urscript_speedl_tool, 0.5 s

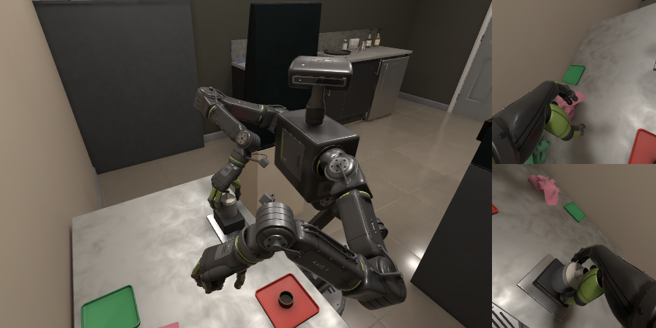R -69 593 708, 0 100 1, -78 0 -62, 66, tips 15 6 125, 23 87 126, 6 87 125, -10 40 66, -21 39 59. L -55 524 359, 0 100 0, 99 0 -13, 50, tips 16 -14 124, 24 -80 125, 6 -80 125, -10 -40 66, -22 -39 60. Base. Camera 1523, 0 53 85, 100 1 0

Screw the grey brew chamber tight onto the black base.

speedl(in_tool([-0.001, 0.001, 0.001, 0.01, 0.00, -1.67]), a=5) # right
rq_move(106) # right
set_thumb([0.001, 0.009, 0.000]) # right
set_index([0.001, -0.010, 0.000]) # right
set_middle([0.001, -0.013, 0.000]) # right
set_ring([0.000, 0.000, 0.000]) # right
set_little([0.000, 0.000, 0.000]) # right
speedl(in_tool([0.000, 0.000, 0.000, 0.00, 0.00, 0.00]), a=5) # left
rq_move(120) # left
set_thumb([0.000, 0.000, 0.000]) # left
set_index([0.000, 0.000, 0.000]) # left
set_middle([0.000, 0.000, 0.000]) # left
set_ring([0.000, 0.000, 0.000]) # left
set_little([0.000, 0.000, 0.000]) # left
set_base([0.000, 0.000, 0.000])
